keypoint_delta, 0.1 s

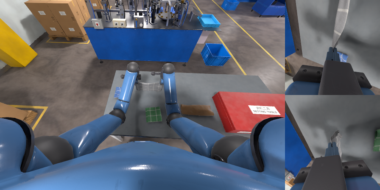R 163 634 519, 0 96 29, -4 29 -96, 2. L -57 634 527, 1 96 28, -3 28 -96, 2. Base. Head 0 58. Camera 1582, 0 85 53, 100 0 0

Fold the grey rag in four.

R500500500500502496500499504 L500500500500499504500501496 B500500500
